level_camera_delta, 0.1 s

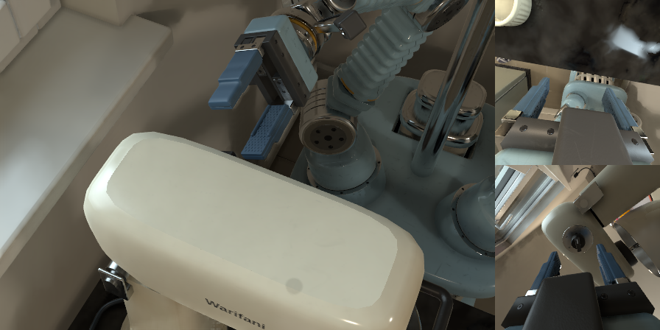R 2 555 434, -42 0 -91, 45 87 -21, 65. L 391 767 328, 0 100 0, -91 0 42, 94. Camera 1605, 1 82 57, 100 -2 0

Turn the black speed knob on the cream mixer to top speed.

R507491516500500500507 L500500500500500500500
